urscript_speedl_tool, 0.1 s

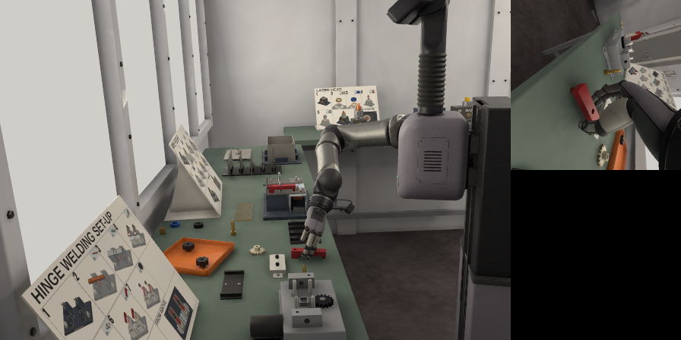R 114 532 1164, -38 92 7, -18 0 -98, 38, tips 12 14 104, 20 65 105, 5 64 105, -8 33 56. Base. Camera 1403, -1 25 97, 100 5 0

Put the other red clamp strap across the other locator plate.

speedl(in_tool([0.000, 0.000, 0.000, 0.00, 0.00, 0.00]), a=5)
rq_move(167)
set_thumb([0.000, 0.083, 0.000])
set_index([0.002, -0.092, 0.000])
set_middle([0.000, -0.072, -0.001])
set_ring([0.000, 0.000, 0.000])
set_base([0.000, 0.000, 0.00])
